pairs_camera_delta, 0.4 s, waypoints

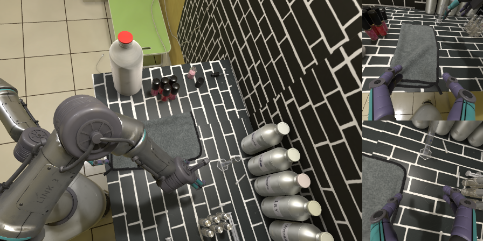R 38 151 662, 31 19 93, 54 77 -34, 60, tips 0 -36 96, 8 35 97, -8 36 97. L -209 76 631, 64 13 75, 17 94 -31, 60, tips 0 36 96, 8 -35 97, -8 -35 97. Camera 1545, 19 -33 -92

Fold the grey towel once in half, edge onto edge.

R: position x=-11 y=-31 z=+18 rotation rx=+3.0 ry=+0.5 rz=-1.1 grip=-24 thumb thumb_x=+0 thumb_y=+12 thumb_z=+0 index index_x=+0 index_y=-15 index_z=+0 middle middle_x=+0 middle_y=-15 middle_z=+0 | L: grip=+1 thumb thumb_x=+0 thumb_y=+0 thumb_z=+0 index index_x=+0 index_y=+0 index_z=+0 middle middle_x=+0 middle_y=+0 middle_z=+0
